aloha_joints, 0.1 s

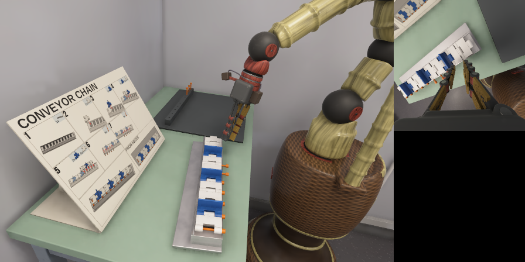R joints -36 -28 48 102 0 44 -125, 394 266 106, 19 14 -97, -31 -93 -20, 22. Torso joints 98. Camera 310 915 485, 24 -83 -51, -95 -32 6
[-0.627, -0.488, 0.836, 1.789, 0.006, 0.761, -2.179, 0.17, 0.098]

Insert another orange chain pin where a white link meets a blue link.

[-0.377, -0.485, 0.826, 1.789, 0.251, 0.794, -2.198, 0.17, 0.099]
